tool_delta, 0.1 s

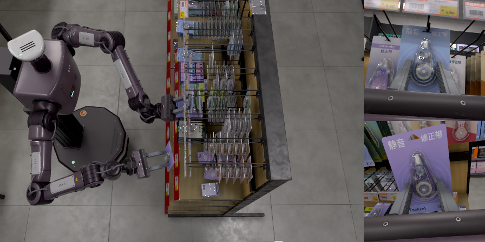R -50 1274 336, 94 18 28, 26 11 -96, 40. L 40 1220 562, 80 -60 1, 0 -1 -100, 40. Base. Camera 2490, 2 93 37, 100 -2 0

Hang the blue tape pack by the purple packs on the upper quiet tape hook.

R500499500500500500494 L496499505501503500524 B500500500
